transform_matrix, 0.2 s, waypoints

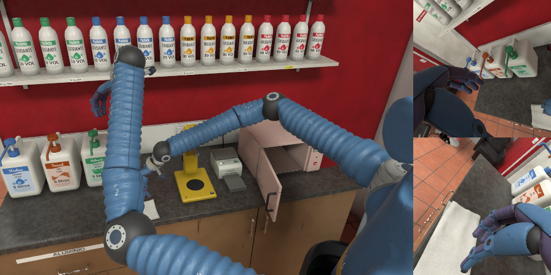R 883 -160 964, 0 -1 -100, 84 55 0, 40, tips 14 14 144, 23 69 142, 6 69 142, -10 70 137. L 874 -70 1376, 0 0 -100, -100 0 0, 116, tips 15 27 139, 23 -111 142, 6 -111 142, -10 -112 137. Camera 176 569 1821, 42 -76 -50, -87 -49 3
right matrix: -0.547 0.837 0.004 0.883 0.837 0.547 -0.007 -0.160 -0.008 -0.001 -1.000 0.964; gripper: 0.040; thumb: 0.014 0.014 0.144; index: 0.023 0.069 0.142; middle: 0.006 0.069 0.142; ring: -0.010 0.070 0.137
left matrix: 0.001 -1.000 0.001 0.874 -1.000 -0.001 -0.001 -0.070 0.001 -0.001 -1.000 1.376; gripper: 0.116; thumb: 0.015 0.027 0.139; index: 0.023 -0.111 0.142; middle: 0.006 -0.111 0.142; ring: -0.010 -0.112 0.137

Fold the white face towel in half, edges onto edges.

right matrix: -0.678 0.735 -0.003 0.877 0.735 0.678 -0.001 -0.175 0.002 -0.003 -1.000 0.964; gripper: 0.041; thumb: 0.015 0.013 0.144; middle: 0.006 0.070 0.142; ring: -0.011 0.070 0.138
